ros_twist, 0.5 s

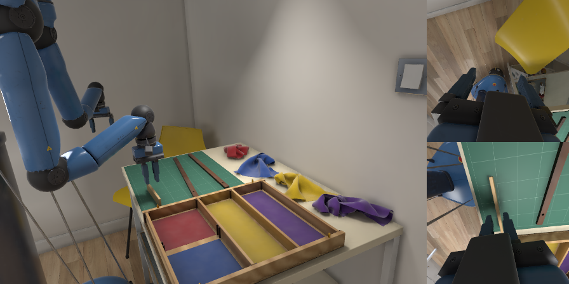R 349 -84 871, 0 -1 -100, 100 6 0, 24. L 245 639 905, 0 1 -100, 92 -39 0, 94. Base. Camera 195 -1021 1286, 37 88 -31, 91 -41 -7

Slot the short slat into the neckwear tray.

right_twist: {linear: {x: 0.001, y: 0.000, z: -0.027}, angular: {x: 0.00, y: 0.00, z: 0.00}}
right_gripper: {position: 0.024}
left_twist: {linear: {x: 0.000, y: 0.000, z: 0.000}, angular: {x: 0.00, y: 0.00, z: 0.00}}
left_gripper: {position: 0.094}
cmd_vel: {linear: {x: 0.000, y: 0.000}, angular: {z: 0.000}}
